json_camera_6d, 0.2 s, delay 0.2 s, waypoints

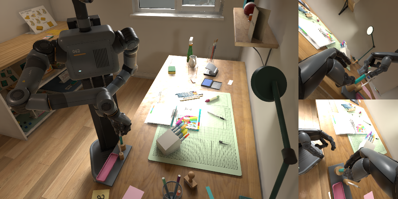R -151 168 1014, -23 86 46, 89 -1 46, 6, tips 17 36 123, 24 57 124, 6 59 125, -13 42 57. L -167 146 1123, 21 57 -79, -98 17 -14, 40, tips 17 -19 123, 26 -75 125, 6 -75 124, -13 -40 67. Base. Camera 863, -5 -80 -59
{"right": {"position": [-0.151, 0.168, 1.014], "rotation": [-0.399, -0.518, 0.756, 0.887, -0.009, 0.462], "gripper": 0.006, "thumb": [0.017, 0.036, 0.123], "index": [0.024, 0.057, 0.124], "middle": [0.006, 0.059, 0.125], "ring": [-0.013, 0.042, 0.057]}, "left": {"position": [-0.167, 0.146, 1.123], "rotation": [-0.053, -0.801, -0.596, -0.976, 0.167, -0.138], "gripper": 0.040, "thumb": [0.017, -0.019, 0.123], "index": [0.026, -0.075, 0.125], "middle": [0.006, -0.075, 0.124], "ring": [-0.013, -0.040, 0.067]}, "base": [0.000, 0.000, 0.000]}

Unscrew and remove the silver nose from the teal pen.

{"right": {"position": [-0.151, 0.168, 1.014], "rotation": [-0.975, -0.082, 0.207, 0.222, -0.304, 0.926], "gripper": 0.000, "thumb": [0.022, 0.069, 0.107], "index": [0.023, 0.040, 0.117], "middle": [0.006, 0.040, 0.114], "ring": [-0.013, 0.042, 0.057]}, "left": {"position": [-0.166, 0.145, 1.122], "rotation": [-0.053, -0.801, -0.596, -0.976, 0.167, -0.138], "gripper": 0.039, "thumb": [0.017, -0.019, 0.123], "index": [0.026, -0.075, 0.124], "middle": [0.006, -0.075, 0.124], "ring": [-0.013, -0.040, 0.067]}, "base": [0.000, 0.000, 0.001]}
